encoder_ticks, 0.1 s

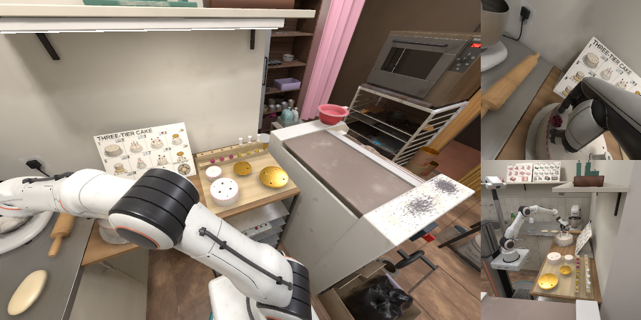R joints -56 36 74 -57 66 60, 557 541 1018, 1 0 -100, 100 -6 1, 26, tips 22 34 176, 21 99 178, 9 62 96, -14 58 86, -31 57 77. Torso joints 525. Base. Camera 20 130 1599, 70 -26 -66, -35 -94 0
1414,2454,2887,1397,2798,2726,26,22,34,176,21,99,178,9,62,96,-14,58,86,-31,57,77,525,0,0,2048

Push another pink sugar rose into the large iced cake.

1413,2453,2883,1397,2804,2721,26,22,33,176,21,99,178,8,63,102,-14,58,90,-30,57,80,525,0,0,2048
